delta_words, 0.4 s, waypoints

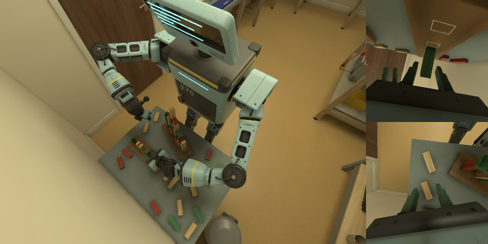R -261 898 548, 9 97 23, 94 -1 -34, 44. L -226 935 325, -66 50 55, -64 0 -77, 44. Base. Camera 1009, -2 87 50, 100 3 0

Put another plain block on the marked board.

R right 0 tipaway 0 L right 17 up 36 near 13 B500500500
